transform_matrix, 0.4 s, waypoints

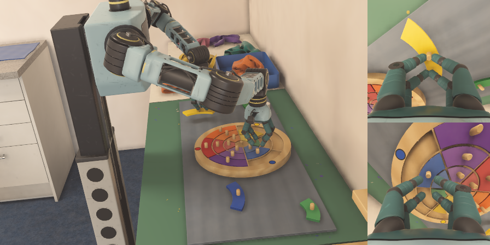R 453 -64 82, 0 -1 -100, -90 44 -1, 19, tips 19 -18 131, 19 17 132, -19 14 130, -19 -15 130. L 290 269 72, 0 0 -100, 51 86 0, 6, tips 19 12 130, 19 -11 130, -19 -5 128, -19 6 128. Base. Camera 218 -1324 812, -1 89 -45, 99 -4 -10
right matrix: -0.437 -0.899 0.003 0.453 -0.899 0.437 -0.012 -0.064 0.010 -0.008 -1.000 0.082; gripper: 0.019; thumb: 0.019 -0.018 0.131; index: 0.019 0.017 0.132; middle: -0.019 0.014 0.130; ring: -0.019 -0.015 0.130
left matrix: -0.863 0.505 0.000 0.290 0.505 0.863 -0.002 0.269 -0.001 -0.002 -1.000 0.072; gripper: 0.006; thumb: 0.019 0.012 0.130; index: 0.019 -0.011 0.130; middle: -0.019 -0.005 0.128; ring: -0.019 0.006 0.128
base: 0.000 0.000 0.000

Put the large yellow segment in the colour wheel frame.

right matrix: -0.437 -0.899 0.001 0.452 -0.899 0.437 -0.013 -0.065 0.011 -0.006 -1.000 0.085; middle: -0.019 0.018 0.131; ring: -0.019 -0.017 0.131
left matrix: -0.863 0.505 -0.001 0.290 0.505 0.863 -0.002 0.269 0.000 -0.002 -1.000 0.073; gripper: 0.000; thumb: 0.019 0.005 0.127; index: 0.019 0.000 0.125; middle: -0.019 0.002 0.125; ring: -0.019 -0.001 0.125
